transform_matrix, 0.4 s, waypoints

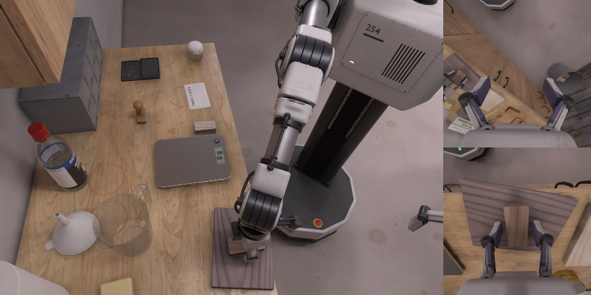R 705 -51 41, 0 0 -100, 71 71 0, 57. L 563 249 255, 0 0 -100, 0 100 0, 96. Camera 940 -10 764, -49 -29 -82, -58 82 5
right matrix: -0.707 0.708 -0.003 0.705 0.708 0.707 0.000 -0.051 0.002 -0.002 -1.000 0.041; gripper: 0.057
left matrix: -1.000 0.000 -0.001 0.563 0.000 1.000 0.000 0.249 0.001 0.000 -1.000 0.255; gripper: 0.096

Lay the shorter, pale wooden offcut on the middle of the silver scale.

right matrix: -0.707 0.708 -0.004 0.706 0.708 0.707 -0.001 -0.052 0.002 -0.003 -1.000 0.041; gripper: 0.096
left matrix: -1.000 0.000 -0.001 0.564 0.000 1.000 0.001 0.249 0.001 0.001 -1.000 0.255
